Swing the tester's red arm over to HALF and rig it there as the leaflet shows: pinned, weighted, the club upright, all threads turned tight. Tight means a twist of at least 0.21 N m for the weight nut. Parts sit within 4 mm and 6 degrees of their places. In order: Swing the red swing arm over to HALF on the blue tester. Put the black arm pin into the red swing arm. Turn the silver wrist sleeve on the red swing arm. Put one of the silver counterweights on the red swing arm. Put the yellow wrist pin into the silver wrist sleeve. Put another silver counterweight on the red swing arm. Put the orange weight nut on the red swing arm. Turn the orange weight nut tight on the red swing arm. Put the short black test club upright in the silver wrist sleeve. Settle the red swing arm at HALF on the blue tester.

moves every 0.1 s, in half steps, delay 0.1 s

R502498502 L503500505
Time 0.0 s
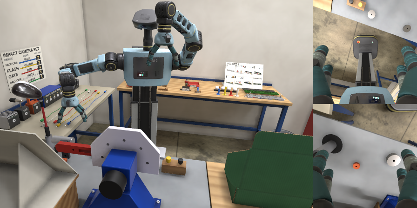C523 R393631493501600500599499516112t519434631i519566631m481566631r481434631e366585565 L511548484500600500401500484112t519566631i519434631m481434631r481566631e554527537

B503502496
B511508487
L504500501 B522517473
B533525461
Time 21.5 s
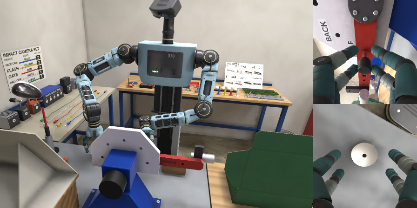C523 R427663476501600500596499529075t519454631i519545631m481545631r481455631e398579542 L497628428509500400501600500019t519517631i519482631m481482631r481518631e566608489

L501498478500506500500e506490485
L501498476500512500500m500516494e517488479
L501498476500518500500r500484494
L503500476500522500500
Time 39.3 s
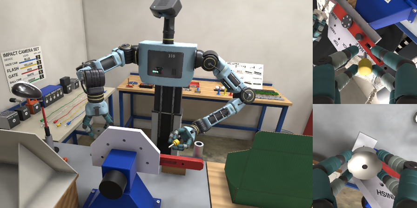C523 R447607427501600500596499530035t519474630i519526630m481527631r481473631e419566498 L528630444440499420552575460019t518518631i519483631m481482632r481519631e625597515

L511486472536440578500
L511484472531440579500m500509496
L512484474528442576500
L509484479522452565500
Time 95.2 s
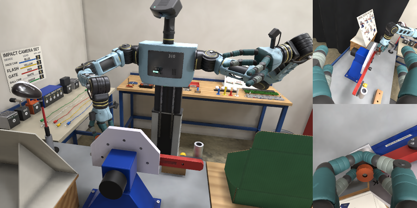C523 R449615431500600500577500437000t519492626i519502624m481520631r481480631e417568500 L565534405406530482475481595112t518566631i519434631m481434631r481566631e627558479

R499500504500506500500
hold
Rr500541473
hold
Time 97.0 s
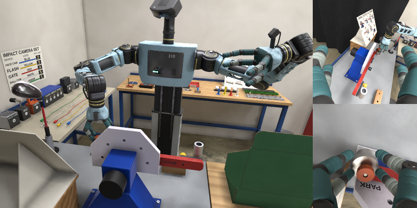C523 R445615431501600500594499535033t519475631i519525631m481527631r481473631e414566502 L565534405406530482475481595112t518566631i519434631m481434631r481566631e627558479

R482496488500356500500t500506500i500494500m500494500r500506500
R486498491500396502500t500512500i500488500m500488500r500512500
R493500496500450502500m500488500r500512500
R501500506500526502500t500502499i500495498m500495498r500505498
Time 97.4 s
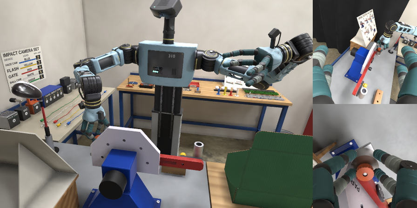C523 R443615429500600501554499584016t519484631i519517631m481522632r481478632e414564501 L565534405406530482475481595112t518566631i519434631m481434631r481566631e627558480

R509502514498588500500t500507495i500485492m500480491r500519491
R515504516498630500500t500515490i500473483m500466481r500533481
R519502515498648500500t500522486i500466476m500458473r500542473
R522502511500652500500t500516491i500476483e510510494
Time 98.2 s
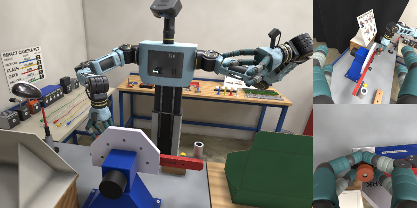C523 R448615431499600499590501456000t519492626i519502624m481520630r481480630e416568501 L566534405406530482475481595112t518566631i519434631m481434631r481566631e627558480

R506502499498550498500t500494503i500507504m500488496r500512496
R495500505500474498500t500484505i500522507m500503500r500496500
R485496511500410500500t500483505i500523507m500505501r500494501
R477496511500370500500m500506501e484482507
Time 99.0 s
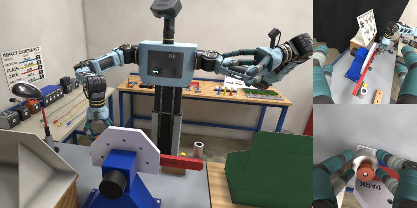C523 R445615431500600500594500534034t519475631i519525631m481527631r481474631e414565502 L565534405406530482475481595112t518566631i519434631m481434631r481566631e627558479

R482498488500354500500t500506500i500494500m500494500r500506500
R488498491500396500500t500512500i500488500m500488500r500512500
R495500497500450500500m500488500r500512500
R503502507500526500500t500506498i500490497m500489497r500510497
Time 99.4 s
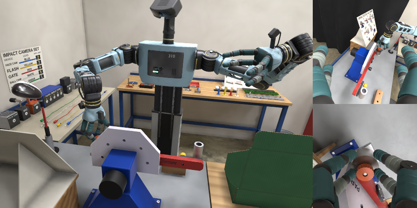C523 R443615429501600500554499584017t519484631i519517631m481522632r481479632e414564501 L565534405406530482475481595112t518566631i519434631m481434631r481566631e627558480

R511502515500588500500t500512493i500479489m500474488r500525488e500504502
R516502518500630500500t500520487i500468478m500461475r500538476e500506502
R519502515500648500500t500519488i500471479m500459474r500541474
R523502509500652500500i500478484m500459473r500542473
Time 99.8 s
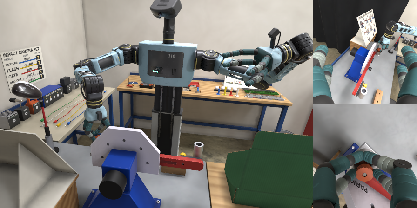C523 R445615431500600500592500540000t519493626i519503624m481520631r481480631e414565502 L565534405406530482475481595112t518566631i519434631m481434631r481566631e627558480

R523502505500654500500m500459473r500542473
R523502499500654500500
R521502497500646500500t500514492i500480485r500541473
R515504497500604500500t500507496i500488493m500468482r500533482
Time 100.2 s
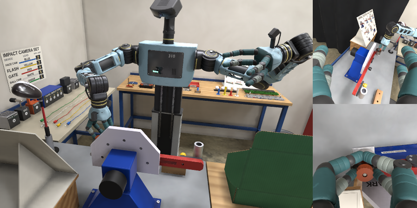C523 R448615431500600499590500456000t519493626i519502624m481519631r481480631e416568501 L565534405406530482475481595112t518566631i519434631m481434631r481566631e627558479

R506504501500550500500t500493503i500507503m500488495r500513495
R494502507500474500500t500483505i500521507m500504500r500497500
R485500511500410500500t500483505i500523507m500506500r500495500e489486504
R477498509500368498500m500506500r500494500
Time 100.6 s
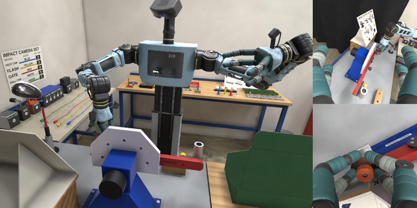C523 R449615432499600499588500452021t519479630i519516629m481523631r481477631e416568501 L565534405406530482475481595112t518566631i519434631m481434631r481566631e627558479

R474496504500352498500r500495500
R473496500500348498500m500501500r500498500
R474496496500348500500
R477496493500348500500r500501500
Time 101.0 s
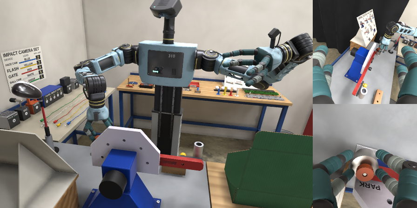C523 R445615431501600500594499535035t519474631i519525631m481526631r481473631e414566502 L565534405406530482475481595112t518566631i519434631m481434631r481566631e627558480

R480498489500356502500t500506500i500494500m500495500r500505500
R486498491500396500500t500512500i500488500m500489500r500512500
R493500496500450500500t500512500i500488500m500489500
R501502506500526500500t500505500i500494500m500501500r500507500e500496498
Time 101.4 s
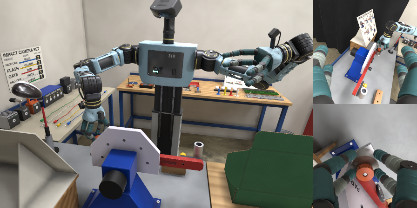C523 R443615429501600501554499584017t519484631i519517631m481522632r481479632e414564501 L565534405406530482475481595112t518566631i519434631m481434631r481566631e627558480

R509502514500588502500i500498499m500497499r500503499
R514504518500630502500t500506497i500490495m500486495r500514495
R519502515500648500500t500515493i500477488m500472488r500527488
R522502511498652500500t500524486i500466477m500460477r500539476
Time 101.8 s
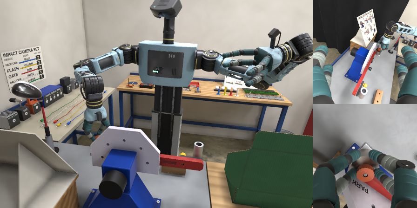C523 R445615431500600500592500540000t519491629i519507628m481521631r481480631e414565502 L565534405406530482475481595112t518566631i519434631m481434631r481566631e627558480

R523500505498652500500t500522486i500469476m500456471r500543471
R522500501500652500500t500518489i500474481m500457473r500542473e517510488
R521500497500646500500i500475482m500458474r500541474e517506488
R515502497500606500500t500509495i500484490m500467483r500532483e515506489
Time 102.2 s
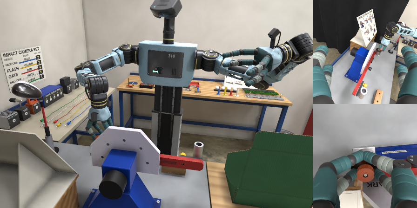C523 R448615432499600500590500456000t519494627i519503625m481521631r481481631e416568501 L565534405406530482475481595112t518566631i519434631m481434631r481566631e627558480

R506502499498550500500t500494501i500505501m500487495r500512495
R495500505500474498500t500482504i500520505m500503500r500496500
R486498509500410498500t500482504i500522505m500505500r500493500
R477498511500370498500i500519505m500505501r500493500
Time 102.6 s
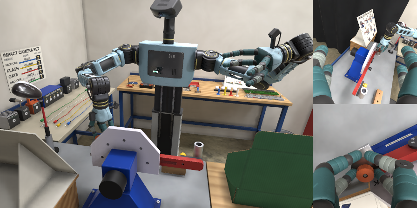C523 R448615431500600500588500453020t519480630i519516629m481523631r481478631e416568501 L565534405406530482475481595112t518566631i519434631m481434631r481566631e627558479

R473496508500352500500i500510502m500504500
R473496502500348500500m500502500r500499500
R474496496500348500500m500501500e494480499
R477496491500348500500m500499500
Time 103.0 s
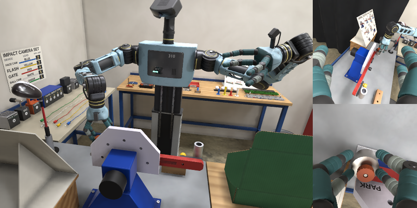C523 R445615431501600500594499535035t519474631i519525631m481527631r481474631e414566502 L565534405406530482475481595112t518566631i519434631m481434631r481566631e627558479

R480496487500356500500t500506500i500494500m500494500r500506500
R488498491500396500500t500512500i500488500m500488500r500512500
R495500497500450500500t500512500i500488500m500488500r500512500
R503502507500526502500t500502499i500497499m500495499r500504499
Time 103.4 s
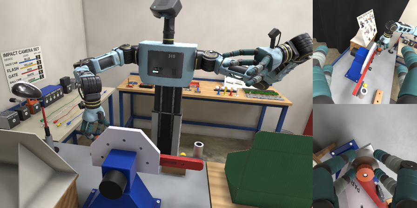C523 R443615429501600501554499584017t519484631i519517631m481522632r481479632e414564501 L565534405406530482475481595112t518566631i519434631m481434631r481566631e627558479

R509502512500588502500t500507495i500486493m500481492r500518492
R517504516500630502500t500515490i500474484m500467482r500533482
R521502515498648500500t500522487i500466477m500459474r500541474e502508500
R522502511498652500500i500475482m500459473r500540473e507512497
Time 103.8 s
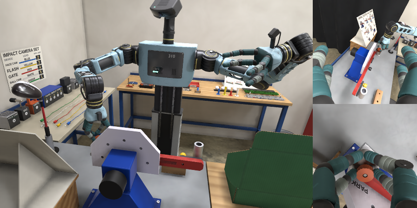C523 R445615431500600500592500540000t519492626i519503624m481520631r481480631e414566502 L565534405406530482475481595112t518566631i519434631m481434631r481566631e627558479

R523500505498654500500t500514493i500480486e512510492
R523500499500654500500r500540474e519514488
R522500495500646500500i500480486e519510488
R513500495500604500500t500513492e517510489
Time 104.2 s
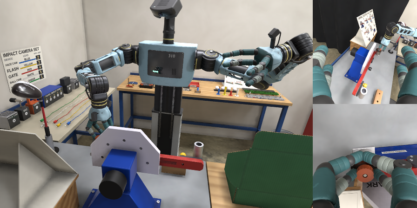C523 R448615432499600500590501456000t519493626i519502624m481520631r481480631e416567501 L566534405406530482475481595112t518566631i519434631m481434631r481566631e627558480

R506500499498558498500e507506495
hold
hold
hold
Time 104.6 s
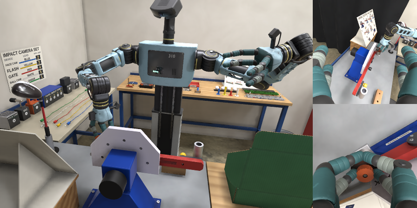C523 R449615431500600499576500435000t519493625i519502624m481520631r481481631e417568500 L565534405406530482475481595112t518566631i519434631m481434631r481566631e627558479

R497500503500500500500
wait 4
R497502503t500513493
R497504503500492500500t500508497i500488493m500467482r500532482
R490500506500452500500t500494502i500505502m500486494r500514494
R484498509500406500500t500484505i500521507m500502500r500497500
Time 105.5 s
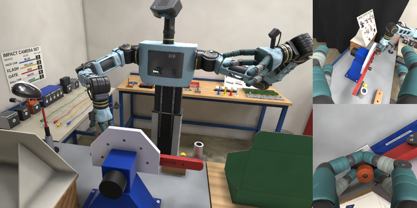C523 R449615431500600499577500437000t519492626i519503624m481521631r481480630e416568500 L566534405406530482475481595112t518566631i519434631m481434631r481566631e627558479

R477496509500368500500t500483505i500523507m500505501r500494501
R474496504500354500500m500505501r500494501
R475496501502348500500i500510502m500504500r500494501
R476496497502348500500m500502500r500498500
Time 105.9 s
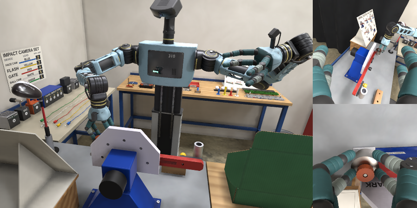C523 R446615432500600499600500502032t519476631i519523631m481525631r481475631e414566502 L565534405406530482475481595112t518566631i519434631m481434631r481566631e627558479

R479496493500346500500m500500499e499480494
R482498490500354500500t500506500i500494500m500494500r500507500
R486498491500396500500t500512500i500488500m500488500r500512500
R492502498500450500500r500512500
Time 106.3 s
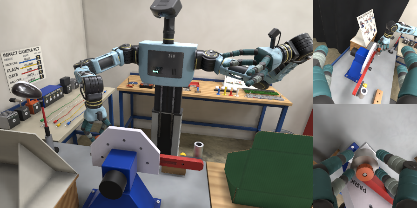C523 R443615430501600500564499577030t519477631i519523631m481524631r481476631e414564501 L565534405406530482475481595112t518566631i519434631m481434631r481566631e627558480

R501502506498528500500t500502499i500496499m500496499r500505499
R509502514498590502500t500507495i500486493m500482492r500519492
R514504518500630502500t500516491i500474484m500467483r500533482
R519502517500646500500t500523486i500466476m500459474r500541473
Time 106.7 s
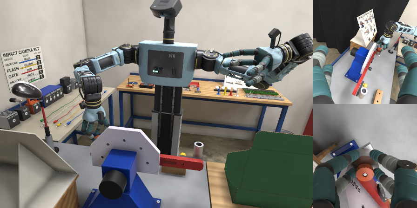C523 R444615430500600500575500566008t519487629i519511628m481521631r481480632e414565502 L565534405406530482475481595112t518566631i519434631m481434631r481566631e627558480

R520500511500652500500t500517490i500475482m500459474r500542473e507510497
R523500507500654500500i500479485m500459473r500541473e512508491
R522500501500654500500t500514492
R521500497500646500500m500459474
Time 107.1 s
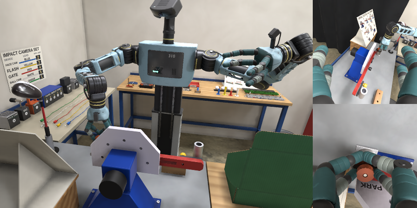C523 R447615432500600500599500486000t519493626i519503624m481520631r481481631e415567501 L565534405406530482475481595112t518566631i519434631m481434631r481566631e627558480

R513502497498604500500t500507496i500488493m500468483r500532482
R506504499498550500500t500493503i500507503m500488495r500512495
R495500505498474498500t500483505i500521507m500503500r500496500
R486498509500410498500t500483505i500522507m500505500r500494500
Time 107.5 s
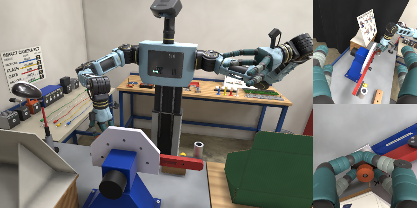C523 R449616431499600499578500437000t519490627i519504625m481521631r481480631e417568500 L566534405406530482475481595112t518566631i519434631m481434631r481566631e627558480

R477496509500368498500i500518505m500505501r500494501
R474496506500352500500m500504501r500495501
R473496500500348500500m500502500r500498500e492482500
R474496496500348500500m500501500e494480499
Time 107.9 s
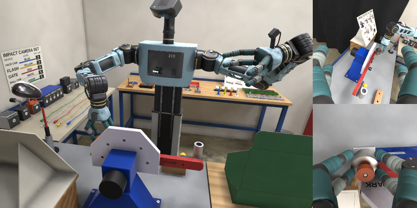C523 R446615432501600499600499503033t519475631i519524631m481526631r481474631e414567502 L565534405406530482475481595112t518566631i519434631m481434631r481566631e627558480

R477496491500348500500m500499500r500501500e499480494
R482496490500356500500t500506500i500494500m500494500r500506500
R488498491500396502500t500512500i500488500m500488500r500512500
R495500497500450502500m500488500r500512500
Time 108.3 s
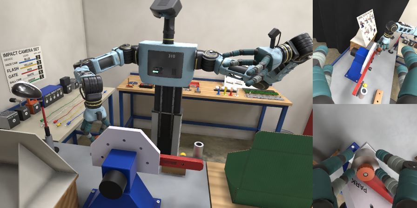C523 R443615430501600501564499576029t519477631i519523631m481524631r481476631e414564501 L565534405406530482475481595112t518566631i519434631m481434631r481566631e627558479

R501502506500526502500t500505498i500490497m500489497r500511497
R509502514500588500500t500511494i500479489m500474488r500526488
R515504516500630500500t500519488i500469479m500460476r500539476
R519504515498648500500t500519488i500471479m500459473r500541473
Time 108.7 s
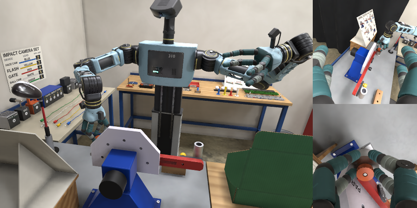C523 R444615430500600500575500566000t519490628i519506626m481521632r481480632e414565502 L565534405406530482475481595112t518566631i519434631m481434631r481566631e627558479

R523502509498652500500i500479485m500458473r500541473e507508495
R523502505500654500500t500514492m500458473r500541473
R525502499500654500500
R521502497500646500500i500481486m500459473
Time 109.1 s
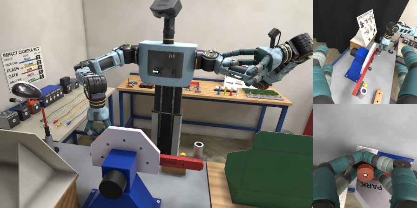C523 R447615432500600499599500486000t519492626i519502624m481521631r481480631e415567501 L565534405406530482475481595112t518566631i519434631m481434631r481566631e627558479

R515504495500604500500t500507496i500489493m500467482r500532482
R506504499500550498500t500494503i500508504m500487495r500512495
R495502505500474498500t500484505i500522507m500503500r500496500
R484500509500412498500t500484505i500523507m500506500r500495500
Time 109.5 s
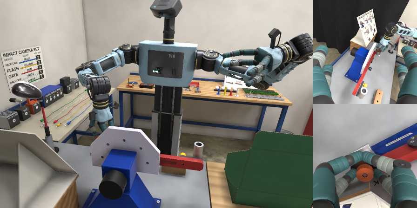C523 R449615431499600500578500438000t519489627i519504625m481521631r481479631e417568500 L566534405406530482475481595112t518566631i519434631m481434631r481566631e627558479

R477498509500370500500m500506500r500495500
R473496508500352500500r500496500
R475496502500348500500m500501500r500498500e489480504
R474496498500346500500
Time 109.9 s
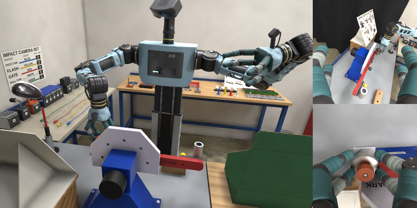C523 R446615432500600500600500502033t519475631i519524631m481526631r481474631e414566502 L565534405406530482475481595112t518566631i519434631m481434631r481566631e627558480

R477496493500346500500r500501500
R480498489500354500500t500506500i500494500m500495500r500506500
R488500491500396500500t500512500i500488500m500488500r500512500
R495502497500450500500r500512500
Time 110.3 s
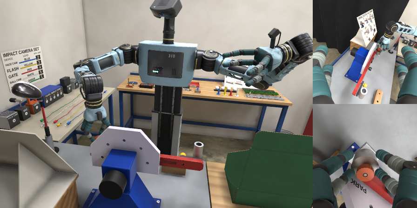C523 R443615430501600500564499577029t519477631i519523631m481524631r481476631e414564502 L565534405406530482475481595112t518566631i519434631m481434631r481566631e627558480

R505502505500528500500t500506500i500495500m500499500r500501500
R511502513500590500500m500497499r500503499
R517502516500630500500t500506497i500491496m500486495r500514495e502510500
R519502517500646500500t500514493i500479490m500474489r500527489e502510500
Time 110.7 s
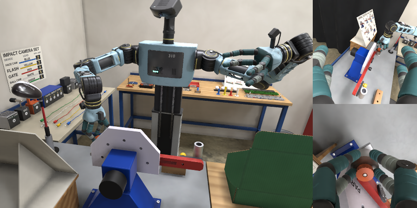C523 R444615430501600500575499566013t519486631i519515631m481522632r481478632e414565502 L565534405406530482475481595112t518566631i519434631m481434631r481566631e627558480

R522500511500652500500t500521488i500468480m500463480r500538479e507510497
R523500507500654500500t500519488i500471480m500460476r500541475e512512492
R522500501500654500500t500516491i500476484m500461477r500540476
R521502499500644500500t500514492i500478485m500462478r500539477
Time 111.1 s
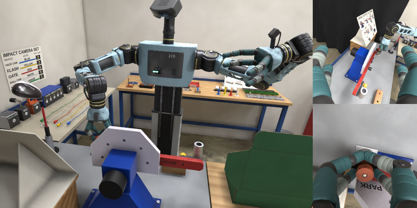C523 R447616432500600499599500486000t519494627i519504626m481520631r481480631e415567501 L565534405406530482475481595112t518566631i519434631m481434631r481566631e627558479

R515502497500604500500t500507496i500486492m500470485r500530485
R506504499500550500500t500492502i500505501m500489496r500511496
R495500505500474500500t500482504i500520505m500504500r500496500
R486498509500412500500t500482504i500521505m500506500r500494500
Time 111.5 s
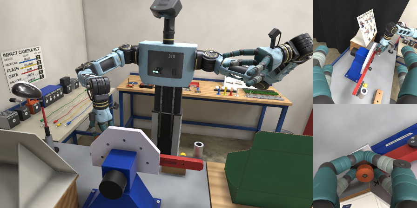C523 R449616431499600500578500438000t519491628i519505626m481521631r481479631e417568500 L565534405406530482475481595112t518566631i519434631m481434631r481566631e627558479

R479496510500370498500m500506500r500494500
R476496507500352498500
R475496502500348498500m500501500r500499500e489480504
R476496497500346500500i500502500
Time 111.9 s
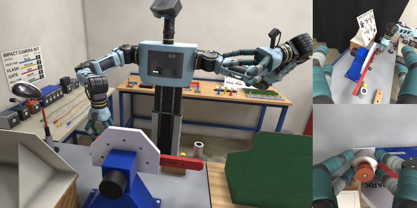C523 R447616432500600500600500502033t519475631i519524631m481526631r481473631e414566502 L565534405406530482475481595112t518566631i519434631m481434631r481566631e627558479

R477496493500346500500
R480496489500354500500t500506500i500494500m500494500r500506500
R485498493500396500500t500512500i500488500m500488500r500512500
R492500498500450502500m500488500r500512500
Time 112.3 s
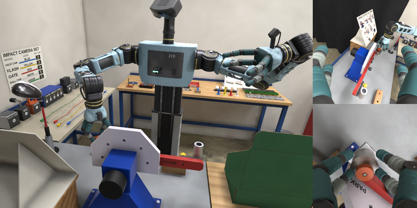C523 R443615430501600501564499577030t519477631i519523631m481524631r481476631e414564501 L565534405406530482475481595112t518566631i519434631m481434631r481566631e627558480

R501502506500528502500t500502498i500496498m500495498r500506498
R509504512500590502500t500507495i500485492m500481491r500520491
R515504516498630500500t500516490i500473483m500467481r500534481e499510504
R519504515498648500500t500523487i500466477m500459474r500542473e502510500
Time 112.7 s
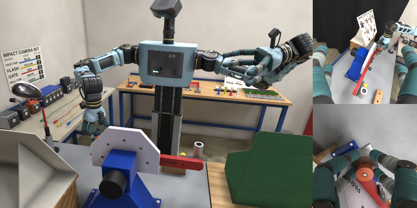C523 R444615430500600500575500566007t519487628i519510628m481521631r481479631e414565502 L565534405406530482475481595112t518566631i519434631m481434631r481566631e627558479

R520502511498652500500t500517491i500476483m500459474
R523502505500654500500t500514492i500480486r500541473
R523502499500652500500
R520502494500646498500
